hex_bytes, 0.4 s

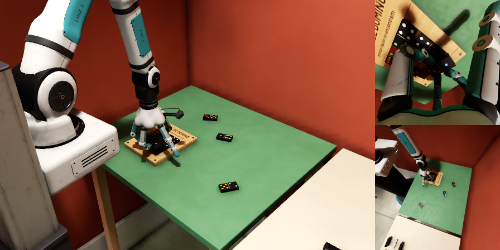R -143 730 1045, 0 100 0, -86 0 -50, 28, tips 0 -23 132, 109 -35 133, 13 18 132, -13 18 132, -111 -37 131. Base. Camera 1535, -2 53 85, 100 3 0

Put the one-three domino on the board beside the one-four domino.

7B48938767F27F8553EA5800800800800800800800800800800800800800800800800800800
